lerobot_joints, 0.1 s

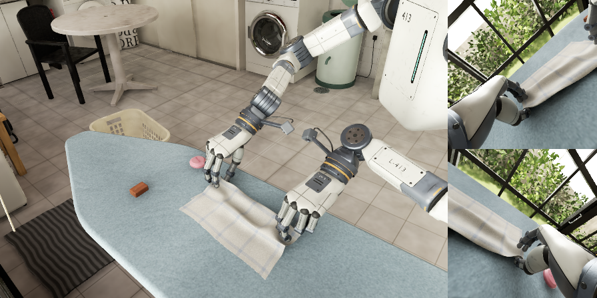R joints 51 26 -78 92 17 -41 49, 510 39 901, 25 17 -95, 79 53 30, 20, tips 15 29 125, 23 65 126, 6 65 125, -10 40 65, -22 40 57. L joints 11 46 -54 130 -20 -99 89, 375 215 900, 25 17 -95, -80 -52 -30, 20, tips 15 -30 124, 23 -64 125, 6 -64 125, -10 -41 63, -22 -39 59. Torso joints 642. Camera 516 680 1440, -2 -82 -57, -100 6 -5
{"right_j1.pos": 51.3, "right_j2.pos": 26.1, "right_j3.pos": -77.9, "right_j4.pos": 92.3, "right_j5.pos": 17.0, "right_j6.pos": -41.4, "right_j7.pos": 49.4, "right_grip.pos": 21, "right_thumb_x.pos": 14.8, "right_thumb_y.pos": 29.3, "right_thumb_z.pos": 124.6, "right_index_x.pos": 23.5, "right_index_y.pos": 64.7, "right_index_z.pos": 125.6, "right_middle_x.pos": 5.9, "right_middle_y.pos": 64.6, "right_middle_z.pos": 125.3, "right_ring_x.pos": -9.8, "right_ring_y.pos": 40.2, "right_ring_z.pos": 64.9, "right_little_x.pos": -21.8, "right_little_y.pos": 40.0, "right_little_z.pos": 57.1, "left_j1.pos": 10.5, "left_j2.pos": 45.6, "left_j3.pos": -53.5, "left_j4.pos": 129.8, "left_j5.pos": -20.4, "left_j6.pos": -98.7, "left_j7.pos": 89.4, "left_grip.pos": 20, "left_thumb_x.pos": 15.0, "left_thumb_y.pos": -29.6, "left_thumb_z.pos": 124.4, "left_index_x.pos": 23.4, "left_index_y.pos": -64.0, "left_index_z.pos": 125.2, "left_middle_x.pos": 6.5, "left_middle_y.pos": -64.3, "left_middle_z.pos": 125.2, "left_ring_x.pos": -10.4, "left_ring_y.pos": -41.4, "left_ring_z.pos": 63.1, "left_little_x.pos": -21.5, "left_little_y.pos": -39.3, "left_little_z.pos": 58.9, "t1.pos": 641.7}

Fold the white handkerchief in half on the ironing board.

{"right_j1.pos": 53.7, "right_j2.pos": 24.8, "right_j3.pos": -79.0, "right_j4.pos": 90.4, "right_j5.pos": 21.4, "right_j6.pos": -42.7, "right_j7.pos": 47.5, "right_grip.pos": 25, "right_thumb_x.pos": 15.2, "right_thumb_y.pos": 27.3, "right_thumb_z.pos": 124.6, "right_index_x.pos": 23.5, "right_index_y.pos": 66.0, "right_index_z.pos": 125.7, "right_middle_x.pos": 5.9, "right_middle_y.pos": 66.2, "right_middle_z.pos": 125.0, "right_ring_x.pos": -9.8, "right_ring_y.pos": 40.2, "right_ring_z.pos": 65.7, "right_little_x.pos": -21.5, "right_little_y.pos": 40.1, "right_little_z.pos": 57.8, "left_j1.pos": 11.2, "left_j2.pos": 46.3, "left_j3.pos": -51.5, "left_j4.pos": 129.8, "left_j5.pos": -16.3, "left_j6.pos": -98.0, "left_j7.pos": 88.4, "left_grip.pos": 25, "left_thumb_x.pos": 15.1, "left_thumb_y.pos": -27.0, "left_thumb_z.pos": 124.2, "left_index_x.pos": 23.6, "left_index_y.pos": -65.6, "left_index_z.pos": 125.0, "left_middle_x.pos": 6.5, "left_middle_y.pos": -65.7, "left_middle_z.pos": 125.1, "left_ring_x.pos": -10.4, "left_ring_y.pos": -41.5, "left_ring_z.pos": 64.4, "left_little_x.pos": -20.8, "left_little_y.pos": -39.5, "left_little_z.pos": 59.0, "t1.pos": 641.8}
